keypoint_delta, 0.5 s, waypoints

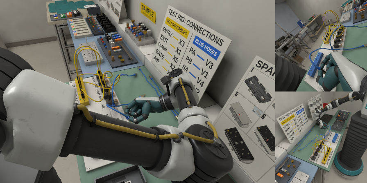R -36 514 455, -68 44 -58, -56 19 80, 0, tips 19 36 106, 19 55 108, 6 45 62, -10 43 56, -22 41 51. Base. Camera 1480, 0 64 77, 100 0 0

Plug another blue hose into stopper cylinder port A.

R482542495472490526473480528t502521486i504480485m500500500r500500500l500500500 B500500500
